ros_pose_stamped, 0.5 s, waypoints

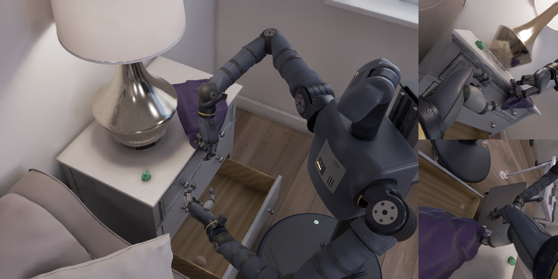R 414 -375 750, 51 -13 -85, -36 87 -35, 55, tips 22 26 127, 21 94 125, 4 97 127, -10 40 66, -21 39 60. L 449 -217 704, -42 -91 -4, -91 42 -7, 44, tips 15 -17 124, 24 -77 125, 6 -76 125, -10 -41 66, -22 -39 60. Camera 692 661 2007, -19 -63 -75, -96 28 1
right_pose: {position: {x: 0.4135, y: -0.3752, z: 0.7500}, orientation: {x: -0.225, y: 0.935, z: -0.127, w: 0.241}}
right_gripper: {position: 0.0550}
right_thumb: {thumb_x: 0.0216, thumb_y: 0.0257, thumb_z: 0.1269}
right_index: {index_x: 0.0210, index_y: 0.0938, index_z: 0.1252}
right_middle: {middle_x: 0.0041, middle_y: 0.0975, middle_z: 0.1267}
right_ring: {ring_x: -0.0097, ring_y: 0.0401, ring_z: 0.0664}
right_little: {little_x: -0.0213, little_y: 0.0390, little_z: 0.0598}
left_pose: {position: {x: 0.4495, y: -0.2169, z: 0.7038}, orientation: {x: 0.368, y: -0.619, z: 0.394, w: 0.571}}
left_gripper: {position: 0.0443}
left_thumb: {thumb_x: 0.0150, thumb_y: -0.0171, thumb_z: 0.1243}
left_index: {index_x: 0.0238, index_y: -0.0766, index_z: 0.1254}
left_middle: {middle_x: 0.0064, middle_y: -0.0764, middle_z: 0.1253}
left_ring: {ring_x: -0.0098, ring_y: -0.0406, ring_z: 0.0657}
left_little: {little_x: -0.0215, little_y: -0.0392, little_z: 0.0598}

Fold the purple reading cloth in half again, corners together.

right_pose: {position: {x: 0.4136, y: -0.3735, z: 0.7438}, orientation: {x: -0.230, y: 0.911, z: -0.227, w: 0.258}}
right_gripper: {position: 0.0532}
right_thumb: {thumb_x: 0.0257, thumb_y: 0.0253, thumb_z: 0.1269}
right_index: {index_x: 0.0211, index_y: 0.0937, index_z: 0.1252}
right_middle: {middle_x: 0.0041, middle_y: 0.0935, middle_z: 0.1247}
right_ring: {ring_x: -0.0097, ring_y: 0.0396, ring_z: 0.0659}
right_little: {little_x: -0.0212, little_y: 0.0390, little_z: 0.0590}
left_pose: {position: {x: 0.4503, y: -0.2165, z: 0.7041}, orientation: {x: 0.372, y: -0.618, z: 0.394, w: 0.570}}
left_gripper: {position: 0.0455}
left_thumb: {thumb_x: 0.0146, thumb_y: -0.0164, thumb_z: 0.1242}
left_middle: {middle_x: 0.0066, middle_y: -0.0766, middle_z: 0.1254}
left_ring: {ring_x: -0.0099, ring_y: -0.0401, ring_z: 0.0661}
left_little: {little_x: -0.0218, little_y: -0.0395, little_z: 0.0593}
